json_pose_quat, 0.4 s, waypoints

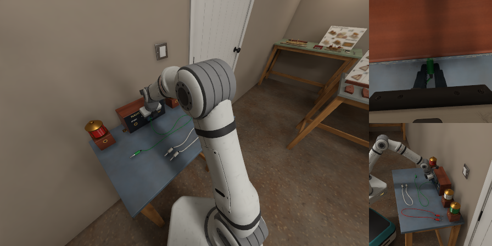R 544 407 58, 27 31 -91, 76 -65 0, 14. Base. Camera 5 156 564, 71 5 -70, 7 -100 0
{"arm": {"position": [0.544, 0.407, 0.058], "rotation": [0.089, -0.887, -0.410, -0.192], "gripper": 0.014}, "base": [0.000, 0.000, 0.000]}

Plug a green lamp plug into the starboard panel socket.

{"arm": {"position": [0.544, 0.406, 0.058], "rotation": [0.089, -0.888, -0.410, -0.190], "gripper": 0.028}}
